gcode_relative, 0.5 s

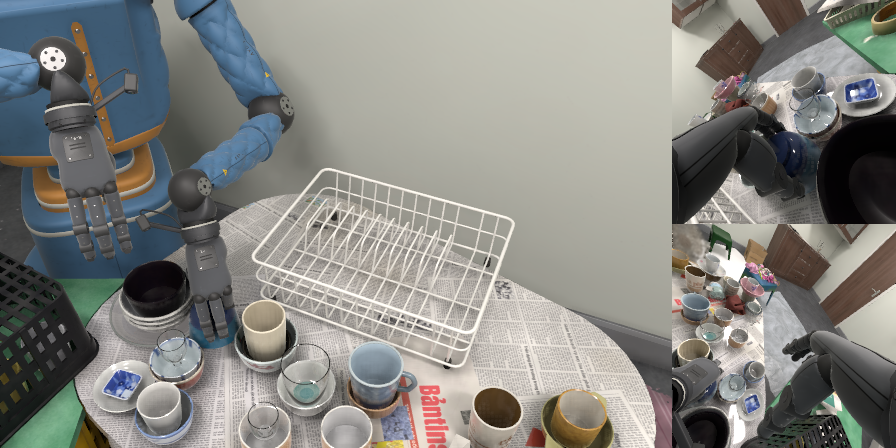R 594 50 331, 0 0 -100, 100 0 0, 96, tips 17 -13 122, 29 106 124, 6 107 125, -18 107 121. L 591 161 80, 0 4 -100, -100 3 0, 72, tips 16 -3 124, 28 -91 125, 6 -92 125, -13 -40 59. Camera 1327 109 900, -71 27 -65, 36 93 0

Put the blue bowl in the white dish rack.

T2 G91 G1 X-5.9 Y23.4 Z85.1 A-0.1 B-0.1 C2.5 S56.8
